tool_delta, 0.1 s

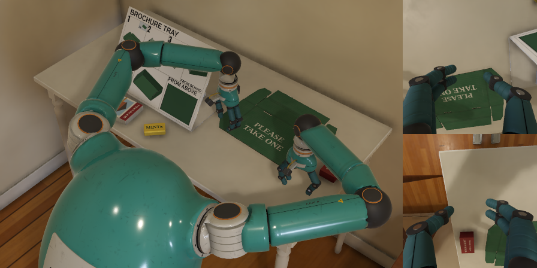R 277 1267 1063, 0 100 0, -77 0 64, 58, tips 0 -38 145, 12 37 147, -12 37 147. L 76 1267 1338, -1 100 -1, -52 0 85, 49, tips 0 34 145, 12 -32 146, -12 -32 146. Base. Camera 1369, 0 70 71, 100 0 0

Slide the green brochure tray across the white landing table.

R500500500500500500501t500500500i500500500m500500500 L442493500500499485500t500500500i500500500m500500500 B500500500
